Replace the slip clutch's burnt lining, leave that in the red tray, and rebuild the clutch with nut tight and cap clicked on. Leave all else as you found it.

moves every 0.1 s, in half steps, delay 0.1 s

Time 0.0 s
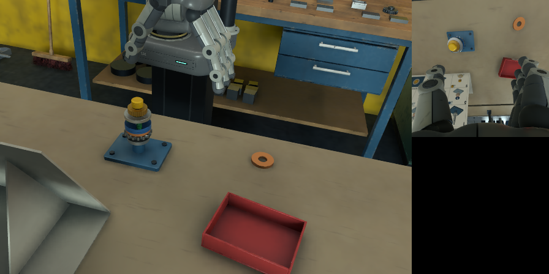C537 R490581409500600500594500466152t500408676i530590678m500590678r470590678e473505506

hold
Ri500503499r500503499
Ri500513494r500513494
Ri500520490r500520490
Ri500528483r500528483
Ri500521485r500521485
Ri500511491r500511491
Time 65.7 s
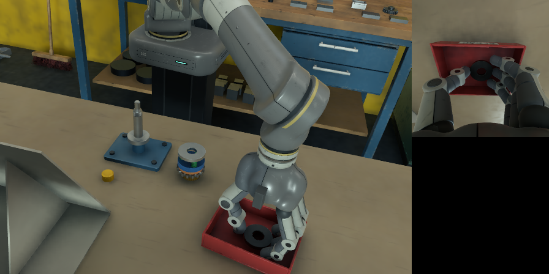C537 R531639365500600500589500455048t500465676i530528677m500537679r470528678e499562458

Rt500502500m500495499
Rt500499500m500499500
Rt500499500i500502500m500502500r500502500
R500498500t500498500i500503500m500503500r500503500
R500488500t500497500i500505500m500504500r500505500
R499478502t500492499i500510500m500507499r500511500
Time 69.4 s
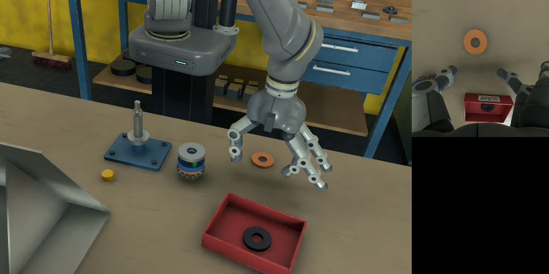C537 R540635414500600499593500463081t500439676i530624657m500543673r470623659e493518488

R506508547t500510500m500498496
R504504530t500510497
R504502514t500512491
R501500503t500507498i500499501m500494498r500501499
Rt500499501i500501500m500501500r500502498
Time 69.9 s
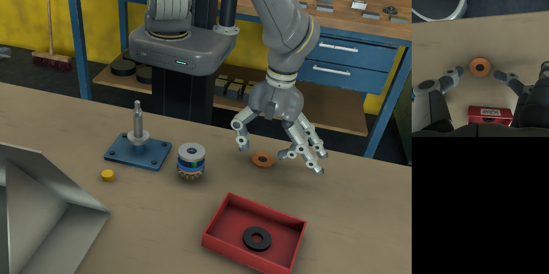C537 R541637423500600499593500464061t500455671i530624657m500539668r470623659e493515491

Rt500503495m500501501
R500504500t500507497i500497503m500493499r500501499
R499516502t500503495i500499500m500501500r500503497
R496526503t500499498r500504496
R497524501t500499497i500503497
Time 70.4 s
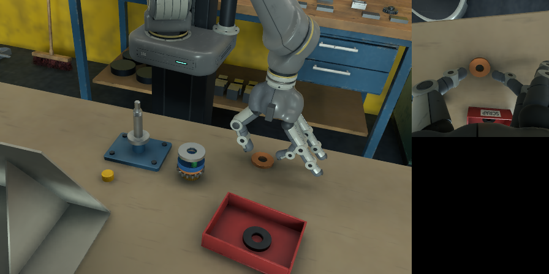C537 R541639423499600500593500464053t500460668i530622660m500536667r470621660e493516490

R499518502i500503497
R501514503i500503497
R502512501i500503497
Rt500499500i500503497
Ri500503497
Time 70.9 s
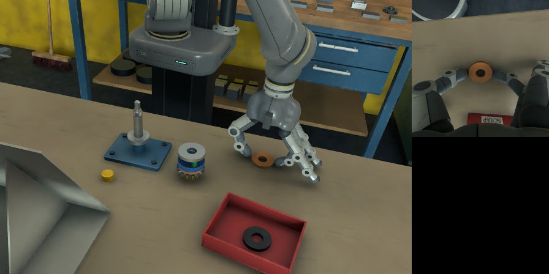C537 R541643423499600500593501464057t500459665i530619662m500539667r470622660e494517489

hold
R500506500i500503497
Rt500504497i500507494m500496493r500503497
R497510501t500505493
R497510501t500505494m500496495
Rt500503496i500504496m500496498
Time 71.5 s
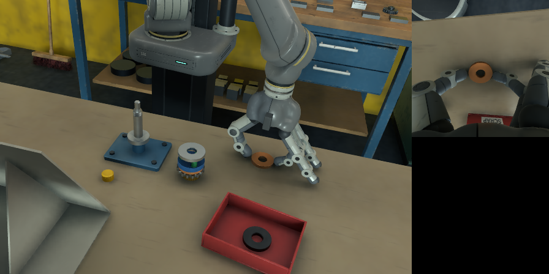C537 R541644424499600500593501464049t500462660i530622660m500535661r470621660e494517489

Rm500500499
R500500500t500499504m500497499
Rt500499506i500500499m500496499r500501499
Rt500500504i500499500m500494498r500499500
Rt500504499i500499501m500495499r500499501
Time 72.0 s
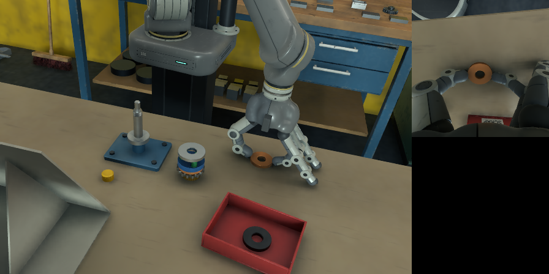C537 R541644423499600500593500464047t500462661i530619662m500532660r470620662e494517489

Rt500504496
Ri500502498r500501499
Ri500501499
R500500500t500503499
R500492500i500497502r500498501
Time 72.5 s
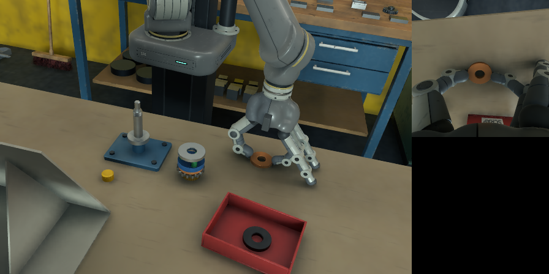C537 R541644423500600500593500464044t500464658i530618663m500531659r470617663e494517489

R500482500m500496500r500497502
R498472499t500503499i500496503m500495499r500496503
R498470499t500504498i500495503m500494498r500494504
R497472501i500495504m500493498r500494504
R499480502t500505497i500495503r500495503
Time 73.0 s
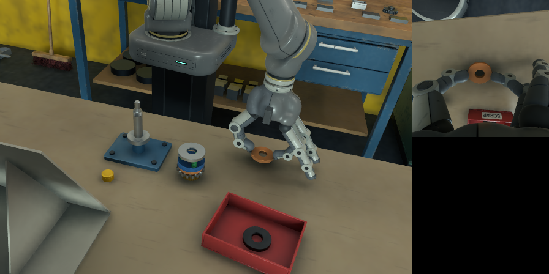C537 R540638423500600500593500464043t500464659i530612667m500531660r470612667e493515492

Ri500495503m500491497r500494503
R500498500t500506497r500494504
Ri500495503m500489496r500493504
Rt500507497i500494504r500494503
R491496500i500493504m500488495r500495503
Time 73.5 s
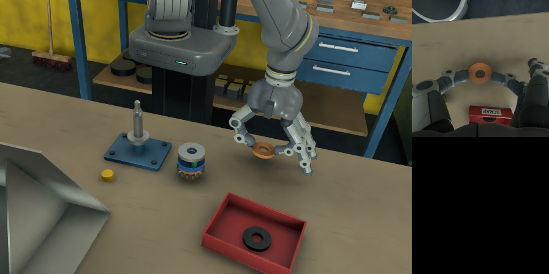C537 R540636423500600500593500464043t500465658i530605671m500531661r470603673e493515492

R473486499500498500500r500495502
R448474499500492500500
R417460498501482498500i500497501r500496502
R395450495501472498500
R386444499500462500500i500497501
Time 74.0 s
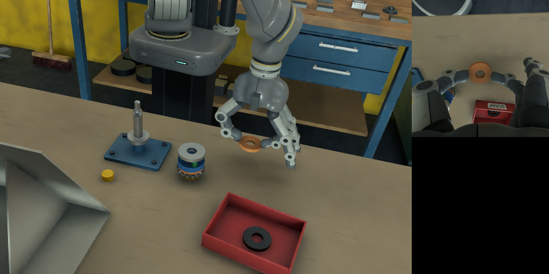C537 R526630423500600500596500473043t500465658i530598675m500532661r470596676e483509499

R382444503502458501500
R381442505502458501500
R379446504502456501500i500498501r500499500
R384448500501456503500
R389450498501460503500
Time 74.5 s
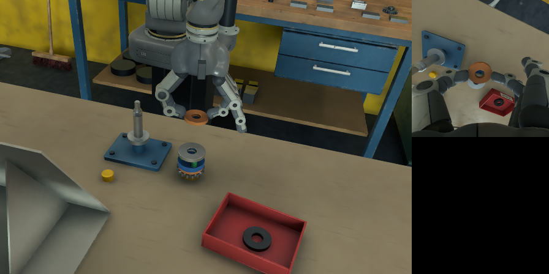C537 R494614424501600499599499514043t500465658i530595676m500531661r470594676e472503512

R400452500502468501500
R415462501502476501500
R437486502502486501500
R460510503501494503500
R478524502499498502500
